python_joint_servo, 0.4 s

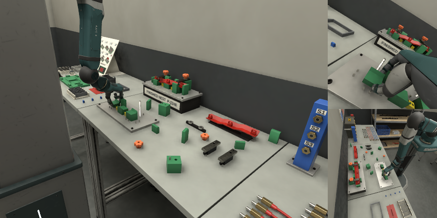R joints 73 66 124 -58 20, 217 -426 34, 25 -14 -96, 2 -99 15, 18, tips 15 24 124, 15 68 125, 7 45 63. Torso joints 855. Base. Camera -683 -9 445, 71 -57 -42, -62 -79 3
arm.servo_j([1.275, 1.158, 2.162, -1.006, 0.342])
arm.gripper.move(0.018)
arm.move_thumb(0.015, 0.024, 0.124)
arm.move_index(0.015, 0.068, 0.125)
arm.move_middle(0.007, 0.045, 0.063)
torso.move(0.855)
base.move(0.000, 0.000, 0.000)

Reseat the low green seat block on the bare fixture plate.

arm.servo_j([1.272, 1.163, 2.158, -1.008, 0.343])
arm.gripper.move(0.003)
arm.move_thumb(0.017, 0.043, 0.119)
arm.move_index(0.018, 0.050, 0.119)
base.move(0.000, 0.000, -0.001)
